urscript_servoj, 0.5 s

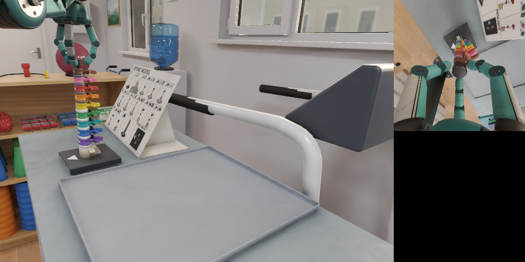R joints -40 50 73 44 -112 117, 444 391 1173, 0 0 -100, 56 -83 0, 39, tips 0 -28 153, 24 14 153, -24 14 153. Torso joints 844. Base. Camera 272 -439 1231, 55 77 -31, 82 -57 4
servoj([-0.6898, 0.8777, 1.2827, 0.7615, -1.9533, 2.0368])
rq_move(188)
set_thumb([0.000, -0.028, 0.153])
set_index([0.024, 0.014, 0.153])
set_middle([-0.024, 0.014, 0.153])
set_torso([0.844])
set_base([0.000, 0.000, 0.0000])

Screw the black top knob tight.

servoj([-0.6900, 0.8808, 1.2749, 0.7614, -1.9544, 2.0358])
rq_move(209)
set_thumb([0.000, -0.022, 0.153])
set_index([0.019, 0.011, 0.153])
set_middle([-0.018, 0.011, 0.153])
set_base([0.000, 0.000, 0.0005])
